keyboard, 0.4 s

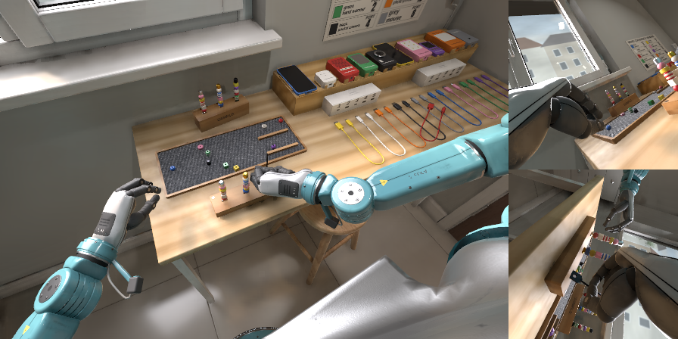R 27 466 353, -23 45 86, -97 -11 -21, 0, tips 18 40 106, 19 50 107, 7 45 64. L -223 470 281, 32 59 74, 0 79 -62, 2, tips 15 -38 124, 21 -55 125, 4 -56 125. Base. Camera 525, 0 80 60, 100 0 0

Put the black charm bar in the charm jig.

R> d2 r1 s4 i7 j3 L> x1
